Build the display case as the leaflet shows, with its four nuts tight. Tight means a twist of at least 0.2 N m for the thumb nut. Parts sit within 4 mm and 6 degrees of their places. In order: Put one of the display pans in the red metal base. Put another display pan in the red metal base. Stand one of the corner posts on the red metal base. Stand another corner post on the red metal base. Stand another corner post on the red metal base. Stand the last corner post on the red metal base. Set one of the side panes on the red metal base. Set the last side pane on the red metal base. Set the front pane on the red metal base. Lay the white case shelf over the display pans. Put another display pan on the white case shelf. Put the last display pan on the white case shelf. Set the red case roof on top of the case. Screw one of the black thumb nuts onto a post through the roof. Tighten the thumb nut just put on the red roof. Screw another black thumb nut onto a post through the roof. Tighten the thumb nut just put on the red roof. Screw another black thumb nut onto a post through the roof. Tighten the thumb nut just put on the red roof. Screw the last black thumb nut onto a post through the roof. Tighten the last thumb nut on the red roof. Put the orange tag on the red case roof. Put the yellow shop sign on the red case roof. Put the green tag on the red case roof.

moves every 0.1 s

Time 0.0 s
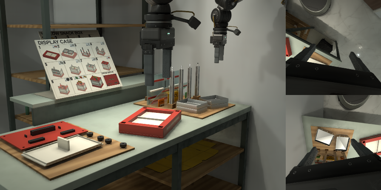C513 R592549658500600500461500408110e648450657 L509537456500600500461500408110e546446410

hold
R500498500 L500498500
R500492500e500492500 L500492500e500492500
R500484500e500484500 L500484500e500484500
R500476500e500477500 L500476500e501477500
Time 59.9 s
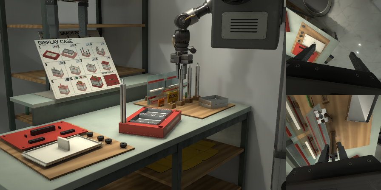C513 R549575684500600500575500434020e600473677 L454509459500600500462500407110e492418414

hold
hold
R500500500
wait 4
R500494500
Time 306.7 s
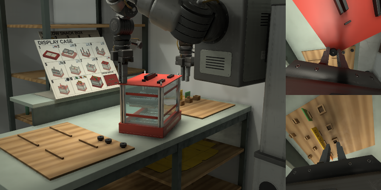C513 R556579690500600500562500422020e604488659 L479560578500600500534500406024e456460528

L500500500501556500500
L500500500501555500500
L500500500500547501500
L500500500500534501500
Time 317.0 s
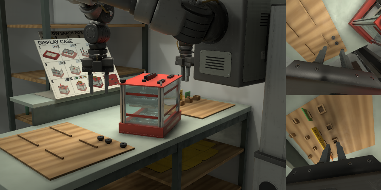C513 R556579690500600500562500422020e604488659 L459567550500600500600500508043e443470497

L500537499500481500497
L499536499500482500500
L500534499500482500500
L501534499501482501500e494531503
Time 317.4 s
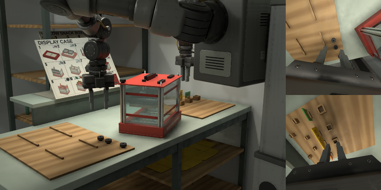C513 R556579690500600500562500422020e604488659 L458582550501600499594500533040e440481500

L501532500501483501500e495531502
L500530500500484500500
L500526501500486500500
L501522501501488500500
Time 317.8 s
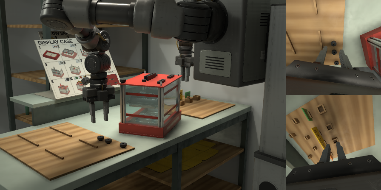C513 R555579690500600500562500422020e604488659 L458593550500600500585500552040e439492502

L502520501501490500500
L502518500500492500500
L501518501500495500500
L500518500
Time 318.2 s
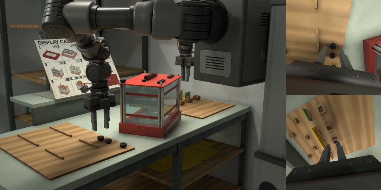C513 R556579690500600500562500422020e604488659 L459601550500600500580500560040e439497503

L500515500
L500510499
L500505499
hold
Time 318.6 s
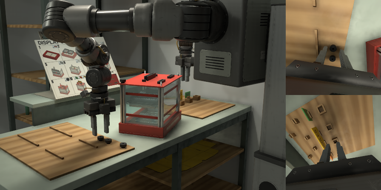C513 R556579690500600500562500422020e604488659 L459604550500600500580500560040e439500504

hold
L500504500
L500507500
L499510500
L499510500
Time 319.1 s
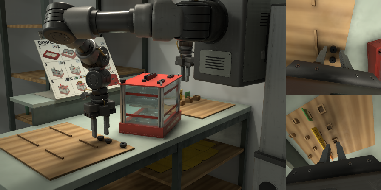C513 R556579690500600500562500422020e604488659 L459607550500600500580500560040e439502504

L499509500
L500506500
L500503500
hold
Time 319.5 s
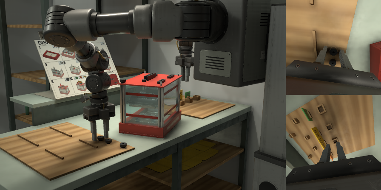C513 R555579690500600500562500422020e604488659 L458609550500600500580500560040e439504504

hold
L500500500500500500495
hold
L500500500500500500495
L501500500500500500495
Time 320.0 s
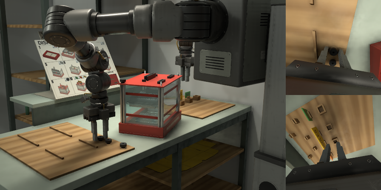C513 R556579690500600500562500422020e604488659 L458609550500600500580500560034e439504505

hold
L500500500500500500495
hold
L500500500500500500495
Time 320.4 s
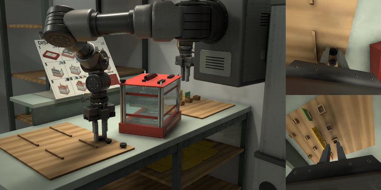C513 R556579690500600500562500422020e604488659 L458610550500600500580500560025e439504505

hold
L500500499500500500495
hold
L500500500
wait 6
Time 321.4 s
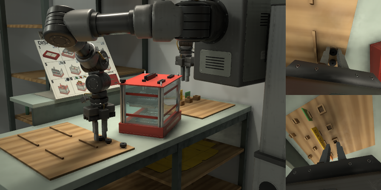C513 R556579690500600500562500422020e604488659 L458610550500600500580500560024e439504505

L500495501e500493502
L500488501500499500500
L500482500500497500500
L501478498500495500500
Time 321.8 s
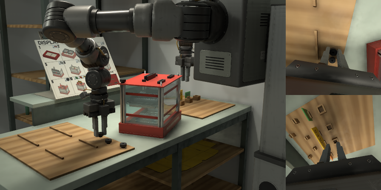C513 R556579690500600500562500422020e604488659 L459605550500600500578500562024e439501504

L501474498500491500500
L501471499500487500500
L501465501499484500500
L501460501499482500500
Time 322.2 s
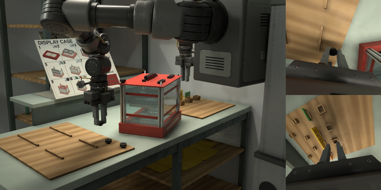C513 R555579690500600500562500422020e604488659 L459592550500600500566500575024e438494501

L500456501499480500500
L500456499500480500500e502472490
L500455499500479500500e503471491
L501455499500479500500e505470492
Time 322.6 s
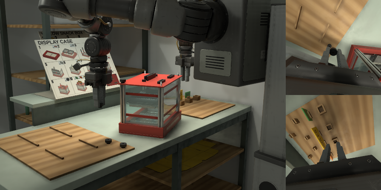C513 R556579690500600500562500422020e604488659 L459575550500600501542499591024e439484498

L501455499499479500500e507466493
L501457498499480499500e508466493
L502461499499481499500e508472493
L503466501500482500500e508474496
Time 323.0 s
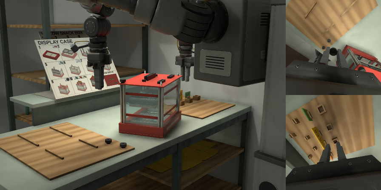C513 R556579690500600500562500422020e604488659 L459558549500600500516500599024e442471494

L505473504500483500500e510474502
L508476509500484500500e510476507
L514483513499484500500e508484514
L518488518500483500500e507489521
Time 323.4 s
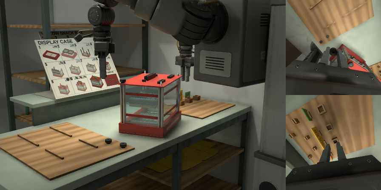C513 R556579690500600500562500422020e604488659 L463550553500600500493500600024e446462497

L522494523500482500500
L526497525500482499500
L530499527500481499500
L532499528500480500500
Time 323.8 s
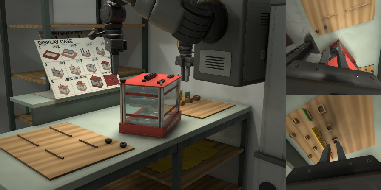C513 R555579690500600500562500422020e604488659 L474548563500600500468500595024e449460509

L534499531500479500500
L535499532500479500500e518494541
L534500532501480500500e520495539
L534501531501480500500
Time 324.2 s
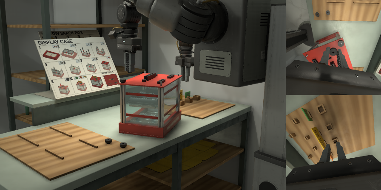C513 R556579690500600500562500422020e604488659 L488548576500600500443500582024e456458525

L534501530500479500500
L535501530500479499500
L534501530500479499500
L532501529501479500500
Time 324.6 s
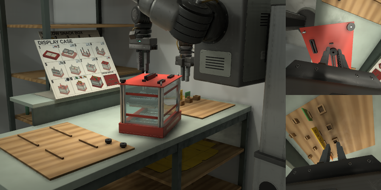C513 R556579690500600500562500422020e604488659 L501549587500600500422500562024e464459540

L532500528501479500500e526501531
L533500528501479500500
L534500528500479500500
L533501528500479500500
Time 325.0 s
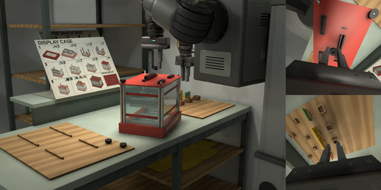C513 R556579690500600500562500422020e604488659 L514549599500600500407500537024e475460552

L532500528500479500500
L532499527501480500500
L532499527501480500500
L530500526501481500500e535499520
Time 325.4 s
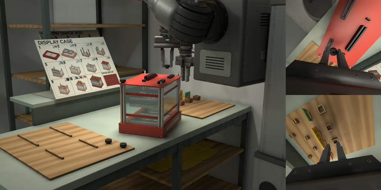C513 R556579690500600500562500422020e604488659 L527549610500600500400500509024e487463563

L527500524500483500500e536494516
L524499522500485500500e532496514
L521500519500488499500
L516501515501490500500
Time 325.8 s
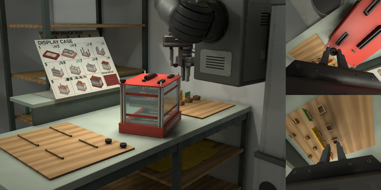C513 R556579690500600500562500422020e604488659 L536549618500600500401500490024e500462569

L511504511501492500500
L508506508501494500500
L504508505
L501509502500499500500
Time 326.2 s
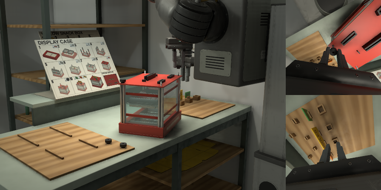C513 R556579690500600500562500422020e604488659 L539551621500600500401500483024e504465572

L500506501
hold
L500500500
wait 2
L500501499
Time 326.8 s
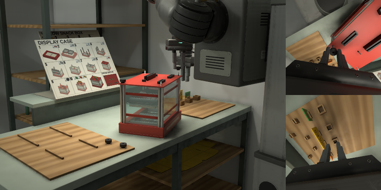C513 R556579690500600500562500422020e604488659 L539553621500600500401500483024e504466572

L500502499
L500503499
L501503500
L501503500
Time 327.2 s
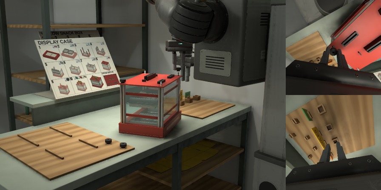C513 R556579690500600500562500422020e604488659 L539554621500600500401500483024e504467572

L501503499
L500503499
hold
L499501500
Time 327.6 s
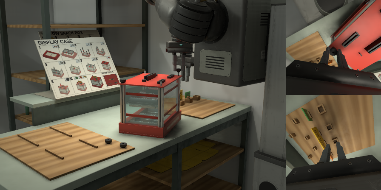C513 R556579690500600500562500422020e604488659 L539555621500600500401500483024e504467573

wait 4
L501500500
L501501500
L501502500
L500502500
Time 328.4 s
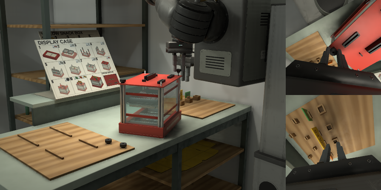C513 R556579690500600500562500422020e604488659 L539555621500600500401500483024e504468573

L500502500
L500503500
L500504500
L500504500
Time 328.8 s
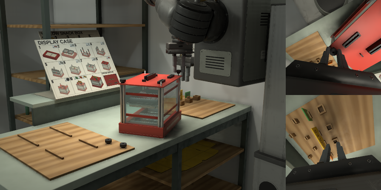C513 R556579690500600500562500422020e604488659 L539557621500600500401500483024e504469573

L500504500
L500503500
L500503500
hold
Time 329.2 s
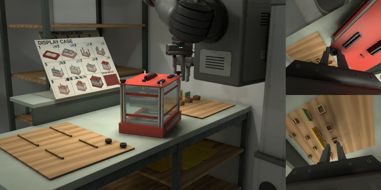C513 R556579690500600500562500422020e604488659 L539558621500600500401500483024e504470574

L500501499
hold
hold
hold
L500501500500507500500
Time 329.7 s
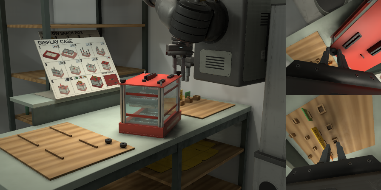C513 R556579690500600500562500422020e604488659 L539558621500600501401500483024e504470574

L499501501500515500500
L499501501500522500500e504493499
L499501501500526500500e505492498
L499501500500535500505e506491498
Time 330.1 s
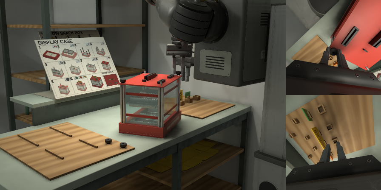C513 R556579690500600500562500422020e604488659 L539558621500600500400500509023e505467573

L499501500500545500500e506490498
L499500500500551500500e507488498
L499500500500552500500e509487497
L499500500500552501500
